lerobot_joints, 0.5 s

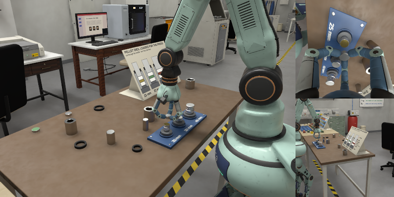R joints 25 9 141 7 23 15, 255 -130 76, 0 -1 -100, 69 -72 0, 20, tips 0 -19 132, 15 8 132, -15 8 132. Torso joints 282. Base. Camera 311 693 511, 3 -92 -39, -100 -3 0
{"j1.pos": 25.4, "j2.pos": 8.6, "j3.pos": 141.4, "j4.pos": 7.1, "j5.pos": 23.3, "j6.pos": 14.6, "grip.pos": 14, "thumb_x.pos": 0.0, "thumb_y.pos": -19.0, "thumb_z.pos": 131.8, "index_x.pos": 15.2, "index_y.pos": 8.5, "index_z.pos": 131.7, "middle_x.pos": -15.0, "middle_y.pos": 8.1, "middle_z.pos": 132.1, "t1.pos": 282.4, "forward.pos": 0.0, "left.pos": 0.0, "turn_left.pos": 0.0}

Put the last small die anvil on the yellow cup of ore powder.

{"j1.pos": 24.7, "j2.pos": 8.9, "j3.pos": 141.2, "j4.pos": 7.9, "j5.pos": 23.5, "j6.pos": 14.4, "grip.pos": 4, "thumb_x.pos": 0.0, "thumb_y.pos": -15.0, "thumb_z.pos": 129.8, "index_x.pos": 10.2, "index_y.pos": 5.5, "index_z.pos": 128.7, "middle_x.pos": -8.9, "middle_y.pos": 4.1, "middle_z.pos": 129.1, "t1.pos": 282.5, "forward.pos": 0.0, "left.pos": 0.0, "turn_left.pos": 0.0}
